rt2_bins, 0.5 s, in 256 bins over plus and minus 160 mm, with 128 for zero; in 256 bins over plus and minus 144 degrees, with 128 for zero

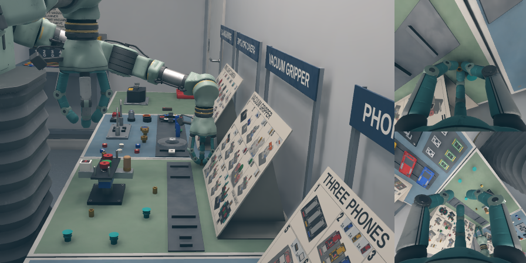R 355 -254 300, 0 1 -100, -23 97 1, 29, tips 0 -23 146, 20 11 146, -19 12 147. L 635 271 22, 0 0 -100, 9 100 0, 7, tips 0 10 146, 11 -6 146, -10 -5 146. Base. Camera 504 -1087 523, 8 96 -28, 100 -7 4

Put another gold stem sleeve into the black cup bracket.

0 128 128 128 128 128 128 202 128 128 128 128 128 128 128 128 128 78 94 165 128 128 105 255 128 128 128 128 128 128 128 128 128 128 128 128
